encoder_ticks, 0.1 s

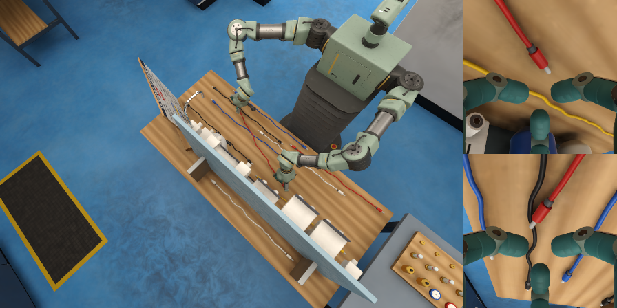R joints 92 57 -128 112 94 -86 111, 391 -403 65, -5 -30 -95, 92 -39 7, 24, tips 0 -20 133, 17 10 133, -17 10 133. L joints 89 9 -125 75 106 -79 78, 573 116 65, 14 26 -96, -96 28 -7, 23, tips 0 20 133, 17 -10 132, -17 -10 133. Torso joints 382. Base. Camera 910 134 1301, -20 -26 -94, -70 72 -5
3090,2700,592,3324,3112,1068,3310,24,0,-20,133,17,10,133,-17,10,133,3063,2153,626,2904,3255,1152,2931,23,0,20,133,17,-10,132,-17,-10,133,382,0,0,2048

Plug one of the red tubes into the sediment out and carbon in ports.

3068,2692,601,3305,3108,1077,3300,24,0,-20,133,17,10,132,-17,10,132,3046,2147,625,2884,3243,1161,2924,23,0,19,133,17,-10,132,-17,-10,132,381,0,0,2048
